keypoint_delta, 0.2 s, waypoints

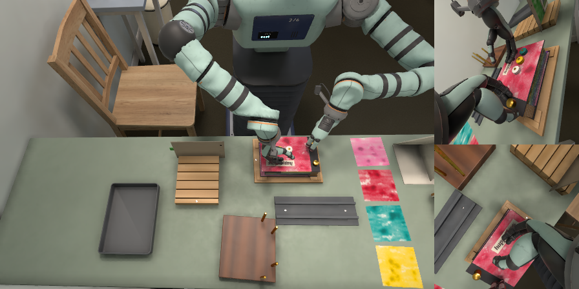R 171 791 341, 80 57 -19, -55 82 13, 35, tips 12 15 104, 20 63 105, 5 63 106. L 272 809 409, 1 100 1, 55 -2 84, 26, tips 13 -20 104, 20 -58 105, 6 -58 105. Base. Camera 883, -5 89 45, 100 5 0

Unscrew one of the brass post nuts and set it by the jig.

R499505499504493500499503502t500500500i500500500m500512501 L500500500517500483479500511t500500500i500499500m500500500 B500500500
